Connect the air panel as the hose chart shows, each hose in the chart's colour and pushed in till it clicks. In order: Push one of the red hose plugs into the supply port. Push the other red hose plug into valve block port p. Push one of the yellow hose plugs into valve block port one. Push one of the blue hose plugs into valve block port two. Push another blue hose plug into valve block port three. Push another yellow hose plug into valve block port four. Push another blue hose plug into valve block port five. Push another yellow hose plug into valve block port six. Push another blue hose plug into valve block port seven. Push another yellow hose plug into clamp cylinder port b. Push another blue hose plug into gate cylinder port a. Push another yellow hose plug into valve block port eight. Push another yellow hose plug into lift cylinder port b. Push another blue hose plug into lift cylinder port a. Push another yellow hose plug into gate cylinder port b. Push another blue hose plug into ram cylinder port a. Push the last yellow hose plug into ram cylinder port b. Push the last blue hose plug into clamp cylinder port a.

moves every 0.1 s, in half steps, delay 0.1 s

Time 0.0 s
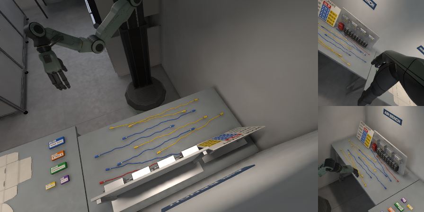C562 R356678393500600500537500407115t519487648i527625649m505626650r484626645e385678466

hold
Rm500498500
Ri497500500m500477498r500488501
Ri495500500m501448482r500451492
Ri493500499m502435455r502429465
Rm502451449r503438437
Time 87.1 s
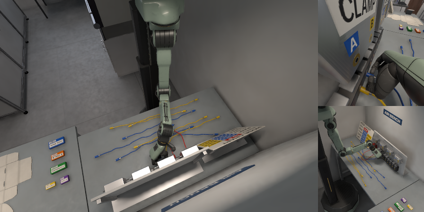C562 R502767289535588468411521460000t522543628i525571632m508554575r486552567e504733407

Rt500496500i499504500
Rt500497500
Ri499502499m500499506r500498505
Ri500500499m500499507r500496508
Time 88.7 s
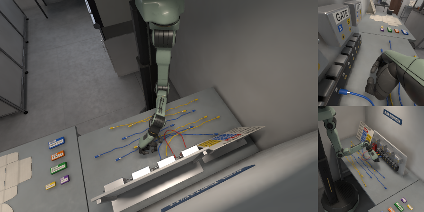C562 R480759301525589461403519483006t522539629i524574631m508553589r487548580e502733413

R431506489503536506500
R429506490503538508500
R431506489503538508500
R431506487503538506500
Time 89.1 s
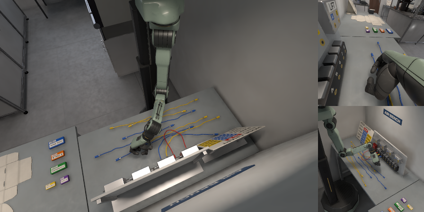C562 R464760299510590458402516511006t522539629i524574631m508553589r487548580e500732404

R431506489503536506500
R435506489503536506500
R441508490503538506500
R448510490501538506500
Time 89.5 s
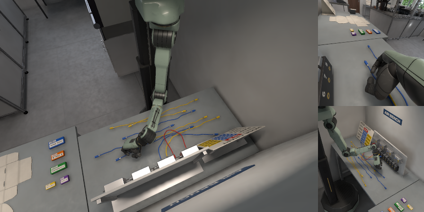C562 R448762297495591460408512538006t522539629i524574631m508553589r487548580e497729393

R448518490503534506500
R444526491503532506500
R446536491503530504500
R456546491503532504500
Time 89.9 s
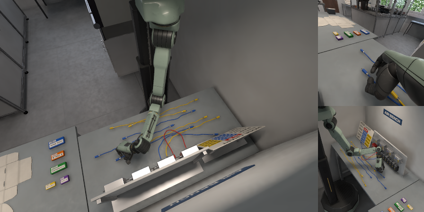C562 R435766294481591464421508561006t522539629i524574631m508553589r487548580e493724382

R470542493501526504500
R488520498500512502500
hold
hold
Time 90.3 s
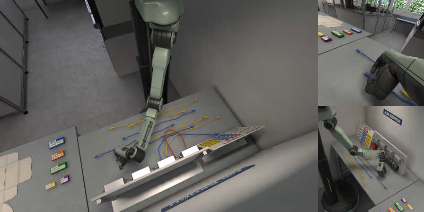C562 R428774293473591469433505574006t522539629i524574631m508553589r487548580e489719373

hold
hold
hold
R500500498
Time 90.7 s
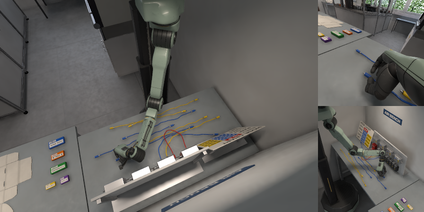C562 R428774294473591469433506574006t522539629i524574631m508553589r487548580e489719374

hold
hold
hold
R488512502500502502500
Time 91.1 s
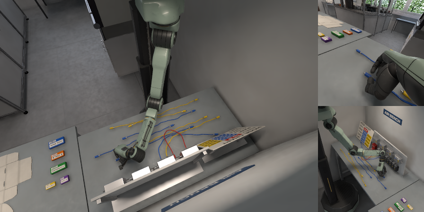C562 R428774293473591469433506574006t522539629i524574631m508553589r487548580e489719373

R476524504500504502500
R482526503
R494524501
R500520502
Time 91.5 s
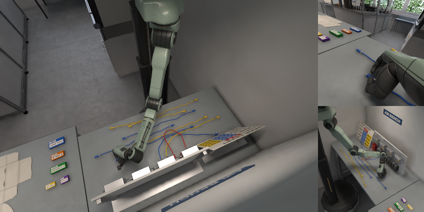C562 R424779294472591470435505575006t522539629i524574631m508553589r487548580e488718372

R502514502
hold
R500502500
hold
